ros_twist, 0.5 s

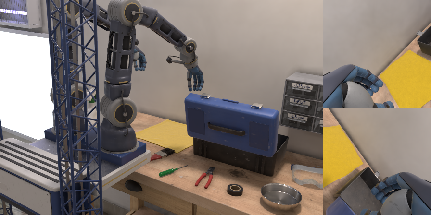R 582 -247 1219, -16 -9 -98, 99 -1 -16, 30, tips 13 19 104, 18 61 105, 3 62 105, -10 62 102. L 594 61 1262, -12 -18 -98, -99 6 11, 30, tips 13 -19 104, 18 -61 105, 3 -61 105, -10 -62 102. Camera -810 -1004 1671, 79 52 -33, 56 -83 3

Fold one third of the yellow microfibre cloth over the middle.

right_twist: {linear: {x: 0.045, y: 0.090, z: -0.182}, angular: {x: 0.13, y: -0.08, z: -0.15}}
right_gripper: {position: 0.032}
right_thumb: {thumb_x: 0.000, thumb_y: 0.000, thumb_z: 0.000}
right_index: {index_x: 0.000, index_y: 0.000, index_z: 0.000}
right_middle: {middle_x: 0.000, middle_y: 0.000, middle_z: 0.000}
right_ring: {ring_x: 0.000, ring_y: 0.000, ring_z: 0.000}
left_twist: {linear: {x: 0.053, y: 0.028, z: -0.211}, angular: {x: 0.08, y: 0.01, z: 0.24}}
left_gripper: {position: 0.032}
left_thumb: {thumb_x: 0.000, thumb_y: 0.000, thumb_z: 0.000}
left_index: {index_x: 0.000, index_y: 0.000, index_z: 0.000}
left_middle: {middle_x: 0.000, middle_y: 0.000, middle_z: 0.000}
left_ring: {ring_x: 0.000, ring_y: 0.000, ring_z: 0.000}
